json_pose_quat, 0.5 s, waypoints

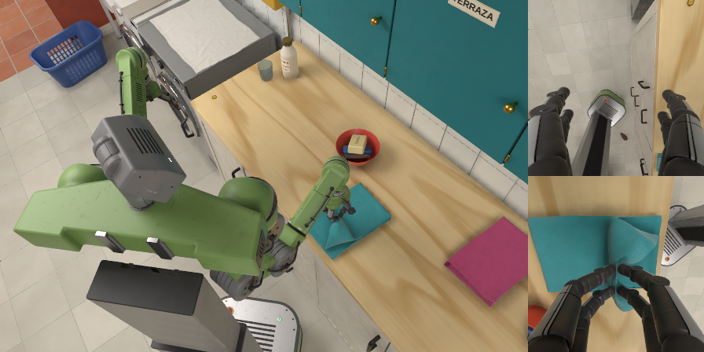R 359 -368 106, 0 0 -100, -70 71 0, 1, tips 18 -7 147, 18 10 148, -18 8 148, -18 -9 148. L 605 315 296, 0 0 -100, 60 -80 0, 126, tips 18 74 147, 18 -74 147, -18 -74 147, -18 74 147. Camera -333 -422 1395, 52 21 -83, 18 -97 -14
{"right": {"position": [0.359, -0.368, 0.106], "rotation": [0.001, -0.381, 0.925, -0.001], "gripper": 0.001, "thumb": [0.018, -0.007, 0.147], "index": [0.018, 0.010, 0.148], "middle": [-0.018, 0.008, 0.148], "ring": [-0.018, -0.009, 0.148]}, "left": {"position": [0.605, 0.315, 0.296], "rotation": [0.001, 0.948, 0.317, -0.001], "gripper": 0.126, "thumb": [0.018, 0.074, 0.147], "index": [0.018, -0.074, 0.147], "middle": [-0.018, -0.074, 0.147], "ring": [-0.018, 0.074, 0.147]}}

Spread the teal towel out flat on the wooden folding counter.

{"right": {"position": [0.420, -0.430, 0.170], "gripper": 0.000, "thumb": [0.018, 0.002, 0.143], "index": [0.018, -0.004, 0.142], "middle": [-0.018, -0.007, 0.142], "ring": [-0.018, 0.005, 0.141]}}
